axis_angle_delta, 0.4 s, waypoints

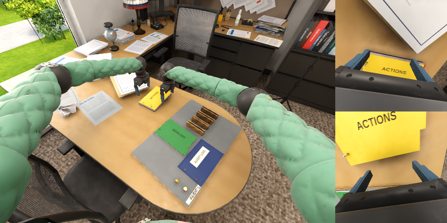R 928 28 64, 0 0 -100, 86 -52 0, 110. L 990 208 65, 0 0 -100, 86 -52 0, 110. Base. Head 2 48. Camera 148 4 783, 66 2 -75, 3 -100 0

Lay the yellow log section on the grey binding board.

right position: 0.3 0.5 -2.4; rotation: -0.20 0.05 -0.98 0.5
left position: -0.2 -0.4 -2.4; rotation: 0.42 -0.60 -0.68 0.5
base: 0.0 0.0 0.0
head: -0.4 -1.0
